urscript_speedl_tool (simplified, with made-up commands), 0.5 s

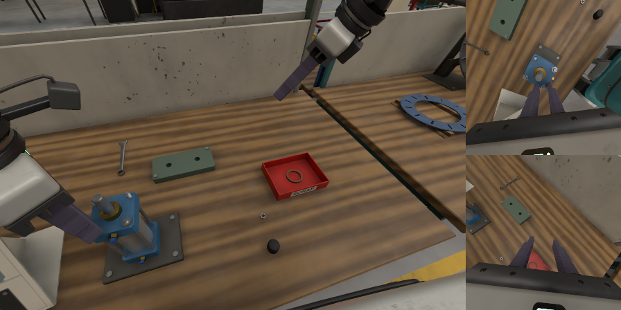R 126 234 426, -42 87 27, 55 0 83, 50. L -230 299 117, 0 100 0, 82 0 -57, 21. Base. Camera 493, 0 74 67, 100 0 0

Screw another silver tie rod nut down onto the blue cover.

right: speedl(in_tool([0.000, 0.000, 0.000, 0.00, 0.00, 0.00]), a=5)
right: rq_move(156)
left: speedl(in_tool([-0.001, 0.000, 0.005, 0.00, 0.00, -0.18]), a=5)
left: rq_move(255)
set_base([0.000, 0.000, 0.000])
